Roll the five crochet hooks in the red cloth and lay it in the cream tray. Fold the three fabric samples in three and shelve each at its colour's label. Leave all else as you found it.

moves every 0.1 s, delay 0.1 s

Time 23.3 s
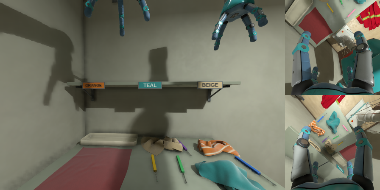C501 R578450330500600500400500491126t500427623i572500623m500572623r428500623e606432273 L484448308500600500600500509126t500573623i573500623m500427623r427500623e431429272 E495501

R500479499e499480500 L500479499e501480499
R500479499e499480500 L500479499e501480499
R500479499e499480500 L500478499e501480499
R500479499e499481500 L500479499e501481500
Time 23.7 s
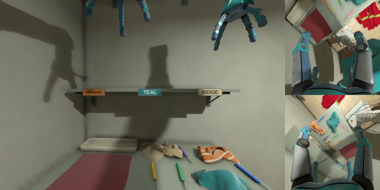C501 R578450330500600500400500491126t500427623i572500623m500572623r428500623e606432273 L484448308500600500600500509126t500573623i573500623m500427623r427500623e431430272 E495501

R500480499500500500500e499481500 L500481499e500481500
R500482499e501482500 L500483499e499482500
R500486499e503483500 L500485499e498484501
R501489499e502488500 L500489499e499488501
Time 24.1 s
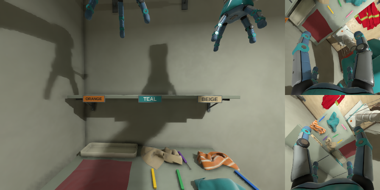C501 R578451330500600500400500491126t500427623i572500623m500572623r428500623e606432273 L484449308500600500600500509126t500573623i573500623m500427623r427500623e431430272 E495501

R501492499e500493500 L500492499499500500500e500493500
R500495499
hold
hold
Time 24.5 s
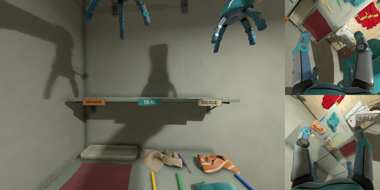C501 R578452330500600500400500491126t500427623i572500623m500572623r428500623e606432272 L484450309500600499600500509126t500573623i573500623m500427623r427500623e431430272 E495501

hold
E499506
E496527
E491558
E486589
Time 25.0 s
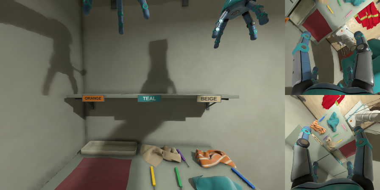C504 R577450331500600500400500490126t500427623i572500623m500572623r428500623e606430273 L483448308500600500600500509126t500573623i573500623m500427623r427500623e430428271 E495505

E484605
E484601
E488577
hold
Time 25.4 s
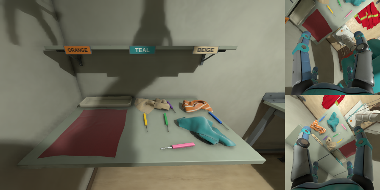C528 R570439338500600500401500484126t500427623i572500623m500572623r428500623e602419282 L477437309500600500599500516126t500573623i573500623m500427623r427500623e427417268 E491529

hold
hold
hold
hold
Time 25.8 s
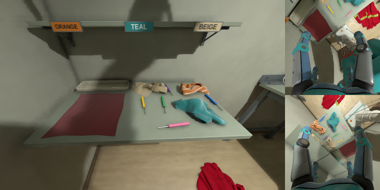C534 R568437340500600500402500482126t500427623i572500623m500572623r428500623e601417285 L476435309500600500598500518126t500573623i573500623m500427623r427500623e427415268 E490535

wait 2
Ri501500499r499500499
Ri507500497r493500497
Ri512500494r488500494
Ri519500489r481500489
hold
Ri511500492r489500492
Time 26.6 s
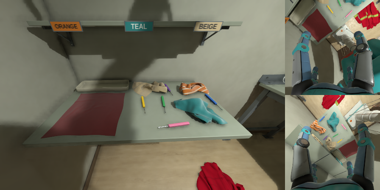C534 R568437340500600500402500482126t500427623i583500618m500572623r417500618e601417285 L476435309500600500598500518126t500573623i573500623m500427623r427500623e427415268 E490535

Ri508500494r492500494
hold
hold
R498504497500504500500t500503501m500496501e503498498
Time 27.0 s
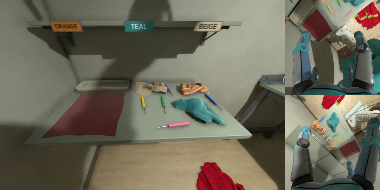C534 R568437340500600500402500482126t500427623i595500609m500572623r405500609e601417285 L476435309500600500598500518126t500573623i573500623m500427623r427500623e427415268 E490535

R496511495500508500500t500511503i498500502m500484504r502500502e506497495
R493518493500513500500t500505500i499500500m500496500r501500500e509500494
R491524491500517500500t500506499m500494499
R491527490500518500500t500503500m500499500
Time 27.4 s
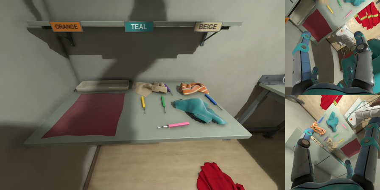C534 R566442339500600500400500494115t500435625i595500609m500563626r405500609e604417283 L476435309500600500598500518126t500573623i573500623m500427623r427500623e427415268 E490535

R491528490500518501500t500511502i499500500m500482502r501500500
R491529490500518501500t500503499i503500497m500497499r497500497
R491529490500518500500t500508498i504500496m500495498r496500496
R490530491500518500500t500505498m500498497e505504499
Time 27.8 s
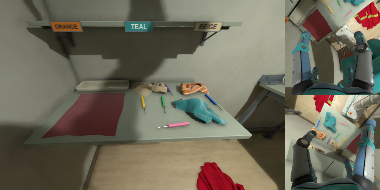C534 R562455335500600500402500521099t500442625i591500613m500554626r409500613e609420282 L476435309500600500598500518126t500573623i573500623m500427623r427500623e427415268 E490535

R490532491500519500500t500507499m500493498e504504499
R490534490500519501500t500507500m500491499e504505501
R491536490500518501500t500508500
R490537490500518500500t500507500m500495500
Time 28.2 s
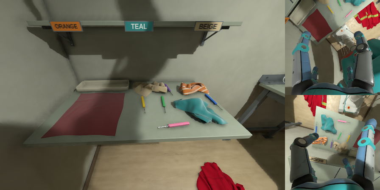C534 R558470331500600500412500547088t500448623i592500612m500550623r408500612e611422282 L476435309500600500598500518126t500573623i573500623m500427623r427500623e427415268 E490535

R489538490500518500500t500507500m500491497
R488539490500518500500t500506498m500495499
R488541491500517500500t500507495m500492495e495507509
R489541491500516501500t500509492m500494495e493507509
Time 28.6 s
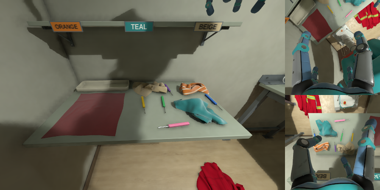C534 R553488327500600500428500569071t500457623i592500612m500542621r408500612e611426285 L476435309500600500598500518126t500573623i573500623m500427623r427500623e427415268 E490535

R490542490500516501500m500491491
R490542490500515500500t500504495m500496495
R490542490500513500500t500504496m500496495
R490542491500512500500t500507496m500496497
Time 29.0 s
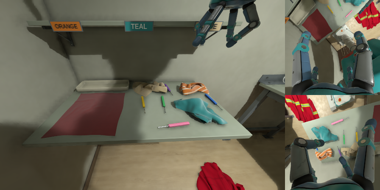C534 R548507323500600500447500584054t500466615i592500612m500533614r408500612e608430290 L476435309500600500598500518126t500573623i573500623m500427623r427500623e427415268 E490535

R489542491500512500500t500508497m500495498e485515516
R490543491500511500500m500495499e484515516
R492543492500510501500t500505500m500495500e485518515
R493542492500509501500m500495500
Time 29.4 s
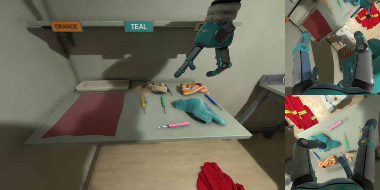C534 R544527320500600499462501593042t500474611i592500612m500529611r408500612e601437297 L476435309500600500598500518126t500573623i573500623m500427623r427500623e427415268 E490535

R494541492501509500500t500497500m500494498
R493540493501508500500t500505496i502500498m500484493r498500498
R493542494500507500500t500502499i504500496m500497499r496500496
R493543494500506500500t500507498i503500498m500495498r497500498e483529511
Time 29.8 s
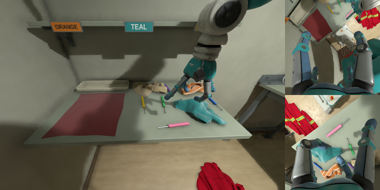C534 R540546317500600500475500597033t500475611i592500612m500521610r408500612e595447303 L476435309500600500598500518126t500573623i573500623m500427623r427500623e427415268 E490535

R494542494500506500500t500500502i505500496m500503504r495500496e483527509
R496533495501504500500t500500501i504500497m500498501r496500497
R497523496501502500500t500505497i500500499m500490495r500500499
R498510498t500502499i501500499m500497499r499500499
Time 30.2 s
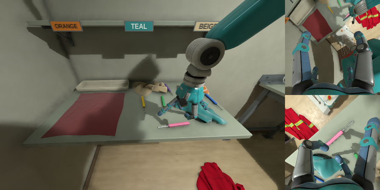C534 R538564314500600499483501599026t500479611i595500610m500518610r405500610e588458306 L476435310500600499598500518126t500573623i573500623m500427623r427500623e427415268 E490535

R500502499500501500500t500501501m500504502
hold
R500498499
hold
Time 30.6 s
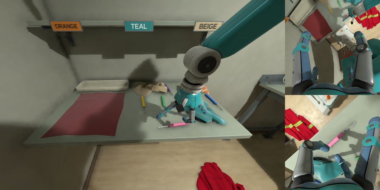C534 R537567314500600499485501599023t500481611i596500609m500517610r404500609e587461307 L476435309500600500598500518126t500573623i573500623m500427623r427500623e427415268 E490535

hold
R500497499
R500496499
hold
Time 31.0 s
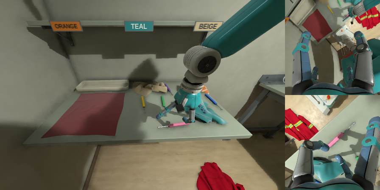C534 R537567314500600499485501599026t500481611i596500608m500520611r404500608e587461307 L476435309500600500598500518126t500573623i573500623m500427623r427500623e427415268 E490535

hold
hold
R498507500
R496517500500499501500
R495520499
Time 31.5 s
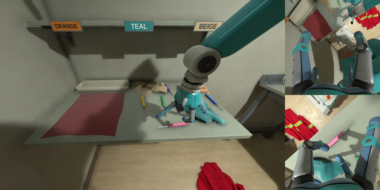C534 R537568314500600499485501599026t500481611i596500608m500520611r404500608e586462307 L476435309500600500598500518126t500573623i573500623m500427623r427500623e427415268 E490535

R495517499501499500500
R496509499
R499502499
hold
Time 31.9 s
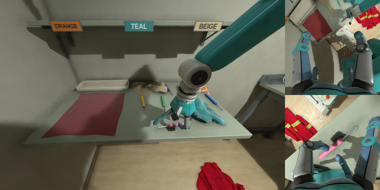C534 R535576314500600500483500599026t500481611i596500608m500520611r404500608e584468308 L476435310500600500598500518126t500573623i573500623m500427623r427500623e427415268 E490535

hold
R501502499
R501506500
R500508500
R500508499
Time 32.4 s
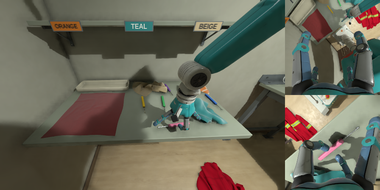C534 R535577314500600500483500599026t500481611i596500608m500520611r404500608e583470308 L476435309500600500598500518126t500573623i573500623m500427623r427500623e427415268 E490535

R501507499
R501506499
R500504499
hold
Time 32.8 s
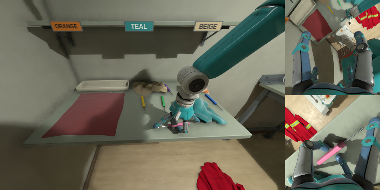C534 R535581314500600500483500599026t500481611i596500608m500520611r404500608e583473307 L476435309500600500598500518126t500573623i573500623m500427623r427500623e427415268 E490535

hold
hold
Rt500505500m500495500
hold
Rt500505500m500495500
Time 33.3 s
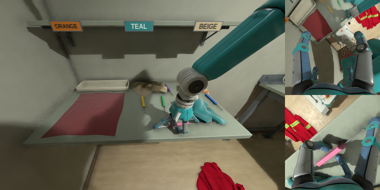C534 R535582314500600500483500599022t500483611i596500608m500518611r404500608e582474307 L476435309500600500598500518126t500573623i573500623m500427623r427500623e427415268 E490535

Rt500504500m500495500
Rt500504500m500495500
Rt500504500m500495500
Rt500504500m500495500
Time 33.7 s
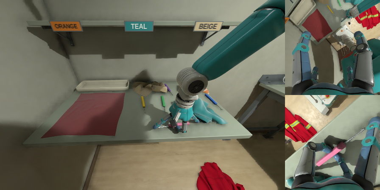C534 R535582314500600500483500599012t500488611i596500608m500513612r404500608e582474307 L476435309500600500598500518126t500573623i573500623m500427623r427500623e427415268 E490535

Rt500501499m500498498
Rt500502497i497500503m500495495r503500503
Rt500503497i495500504m500494495r505500504
Rt500504497i495500504r505500504
Rt500504498i495500504m500495498r505500504
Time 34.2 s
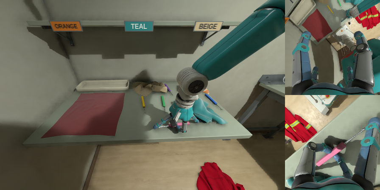C534 R535582314500600500483500599009t500489611i594500610m500511610r406500610e582474307 L476435309500600500598500518126t500573623i573500623m500427623r427500623e427415268 E490535

Ri495500504r505500504
Ri495500504r505500504
Ri495500504m500494497r505500504
R500496499
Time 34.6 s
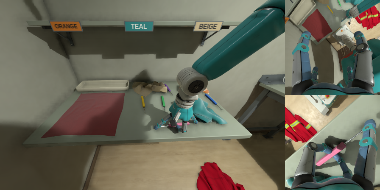C534 R535582314500600500483500599009t500489611i590500614m500512611r409500613e582474307 L476435309500600500598500518126t500573623i573500623m500427623r427500623e427415268 E490535

R500493499e498492501
R500490500e499491501
R500489499
R501489499
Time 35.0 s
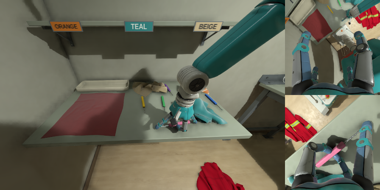C534 R535580314500600500483500599009t500489611i587500616m500511611r413500616e582471308 L476435309500600500598500518126t500573623i573500623m500427623r427500623e427415268 E490535

R501489500
R500491500
hold
hold
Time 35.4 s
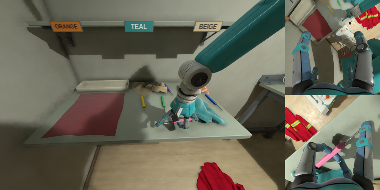C534 R535576314500600500483500599009t500489611i587500616m500511611r414500617e583469308 L476435309500600500598500518126t500573623i573500623m500427623r427500623e427415268 E490535

hold
R499494498500501500500
R496489497500502500500
R494483497500504500500
R492478497500505500500
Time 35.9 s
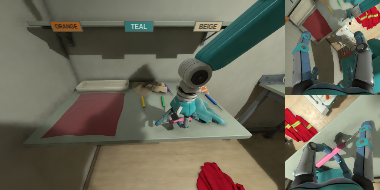C534 R535574314500600500485500599009t500489611i587500616m500511611r414500617e583467308 L476435310500600500598500518126t500573623i573500623m500427623r427500623e427415268 E490535

R491476496500505500500
R491478496500505500500
R494483497500504500500
R495487497500502500500e498490500
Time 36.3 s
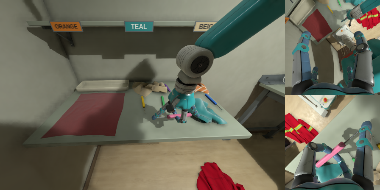C534 R531565312500600500492500600009t500489611i587500616m500511611r414500617e583462308 L476435309500600500598500518126t500573623i573500623m500427623r427500623e427415268 E490535

R497492498500501500500e498493500
Re499497500
hold
hold
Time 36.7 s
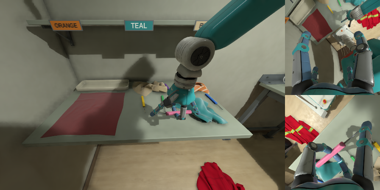C534 R530562312500600500494500600009t500489611i587500616m500511611r414500617e583458308 L476434310500600499598500518126t500573623i573500623m500427623r427500623e427414268 E490535

hold
Re511513498 Le500500501
Re521527496
Re523532494
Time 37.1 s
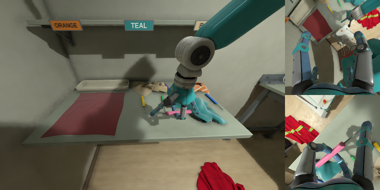C534 R529561312500600500494500600009t500489611i587500616m500511611r414500617e584461308 L476434309500600500598500518126t500573623i573500623m500427623r427500623e427414268 E490535

Re521534492
Re518535491
Re517535489
Re514535488
